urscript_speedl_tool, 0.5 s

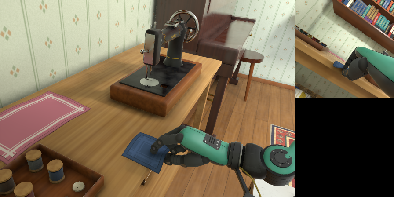R 71 426 438, -64 71 29, -65 -70 29, 0, tips 22 57 151, 23 83 154, 9 55 86. Camera 424, 4 50 87, 100 -8 0

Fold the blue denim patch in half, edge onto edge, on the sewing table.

speedl(in_tool([0.002, 0.038, -0.017, 0.62, 0.00, 0.00]), a=5)
rq_move(255)
set_thumb([0.000, 0.000, 0.000])
set_index([0.000, 0.000, 0.000])
set_middle([0.000, 0.000, 0.000])
